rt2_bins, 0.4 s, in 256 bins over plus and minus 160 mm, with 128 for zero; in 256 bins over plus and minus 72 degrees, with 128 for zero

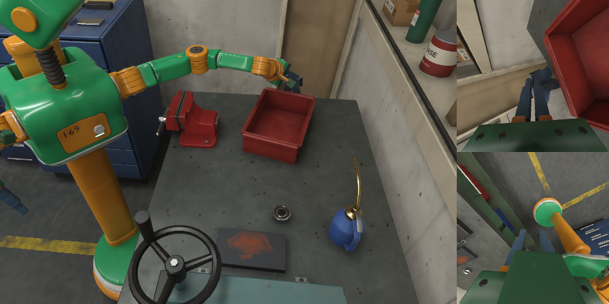R 261 -207 186, -2 14 -99, -98 -17 0, 30. L 261 709 139, -6 84 -54, 1 -54 -84, 5. Camera 876 -102 771, -54 44 -72, 64 77 0

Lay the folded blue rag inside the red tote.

0 128 128 128 128 128 128 161 153 93 108 128 128 128 255
